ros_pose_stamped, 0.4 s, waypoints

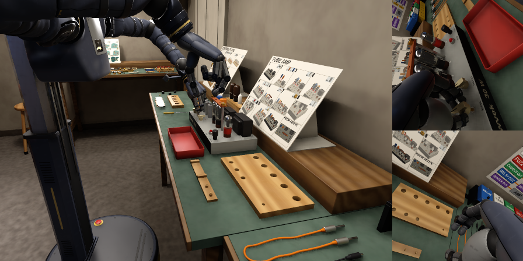R 459 -329 312, 0 0 -100, 100 0 0, 30, tips 15 24 124, 23 69 125, 6 70 125, -10 40 66, -21 39 60. L 477 219 92, 25 8 -97, -33 94 0, 12, tips 15 -33 125, 24 -62 126, 6 -58 125, -11 -43 56, -22 -42 51. Base. Camera 402 -915 450, 5 92 -38, 100 -6 0
right_pose: {position: {x: 0.4593, y: -0.3286, z: 0.3116}, orientation: {x: -0.706, y: -0.708, z: 0.001, w: 0.001}}
right_gripper: {position: 0.0301}
right_thumb: {thumb_x: 0.0145, thumb_y: 0.0244, thumb_z: 0.1241}
right_index: {index_x: 0.0235, index_y: 0.0695, index_z: 0.1251}
right_middle: {middle_x: 0.0064, middle_y: 0.0695, middle_z: 0.1248}
right_ring: {ring_x: -0.0102, ring_y: 0.0401, ring_z: 0.0658}
right_little: {little_x: -0.0210, little_y: 0.0391, little_z: 0.0598}
left_pose: {position: {x: 0.4772, y: 0.2189, z: 0.0917}, orientation: {x: -0.165, y: 0.977, z: 0.021, w: 0.129}}
left_gripper: {position: 0.0118}
left_thumb: {thumb_x: 0.0153, thumb_y: -0.0334, thumb_z: 0.1246}
left_index: {index_x: 0.0240, index_y: -0.0621, index_z: 0.1259}
left_middle: {middle_x: 0.0062, middle_y: -0.0581, middle_z: 0.1248}
left_ring: {ring_x: -0.0105, ring_y: -0.0430, ring_z: 0.0556}
left_little: {little_x: -0.0221, little_y: -0.0420, little_z: 0.0509}
base: {forward: 0.0000, left: 0.0000, turn_left: 0.000}

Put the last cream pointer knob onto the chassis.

right_pose: {position: {x: 0.4594, y: -0.3285, z: 0.3116}, orientation: {x: -0.706, y: -0.708, z: 0.001, w: 0.001}}
right_gripper: {position: 0.0302}
right_thumb: {thumb_x: 0.0147, thumb_y: 0.0244, thumb_z: 0.1242}
right_index: {index_x: 0.0239, index_y: 0.0702, index_z: 0.1251}
right_middle: {middle_x: 0.0059, middle_y: 0.0701, middle_z: 0.1248}
right_ring: {ring_x: -0.0102, ring_y: 0.0400, ring_z: 0.0657}
right_little: {little_x: -0.0208, little_y: 0.0391, little_z: 0.0599}
left_pose: {position: {x: 0.4780, y: 0.2190, z: 0.0783}, orientation: {x: -0.161, y: 0.978, z: 0.021, w: 0.129}}
left_gripper: {position: 0.0000}
left_thumb: {thumb_x: 0.0155, thumb_y: -0.0452, thumb_z: 0.1208}
left_index: {index_x: 0.0229, index_y: -0.0560, index_z: 0.1241}
left_middle: {middle_x: 0.0059, middle_y: -0.0531, middle_z: 0.1222}
left_ring: {ring_x: -0.0107, ring_y: -0.0433, ring_z: 0.0554}
left_little: {little_x: -0.0217, little_y: -0.0420, little_z: 0.0508}
base: {forward: 0.0001, left: 0.0000, turn_left: 0.000}
